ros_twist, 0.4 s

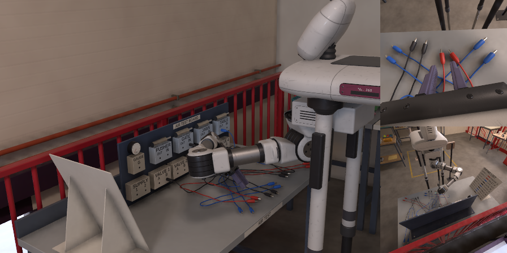R 524 -71 67, -62 -16 -77, -25 97 0, 28. Base. Camera -361 1349 824, 61 -74 -29, -78 -62 -4

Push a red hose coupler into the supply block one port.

twist: {linear: {x: -0.024, y: -0.013, z: -0.029}, angular: {x: -0.01, y: 0.00, z: -0.06}}
gripper: {position: 0.021}
cmd_vel: {linear: {x: 0.000, y: 0.000}, angular: {z: 0.000}}
